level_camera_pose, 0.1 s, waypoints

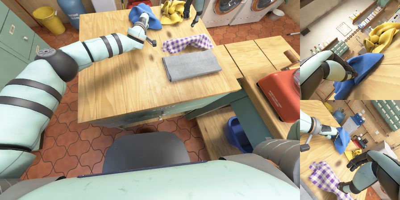R 160 251 424, 0 100 0, -36 0 93, 40, tips 13 13 104, 18 65 105, 4 66 105. L -8 370 564, 11 74 66, -12 67 -73, 0, tips 11 -41 104, 18 -36 103, 4 -40 105. Base. Head -6 54. Camera 1219, 2 94 34, 100 -3 0
R540563356500600500464500593040t500500500i500500500m500500500 L498592391511574566488567427000t500500500i500500500m500500500 B500500500 E500500

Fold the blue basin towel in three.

R540563356500600500465500593040t500499500 L498591390t504482492i497509496m500505498 B500500499 E500499
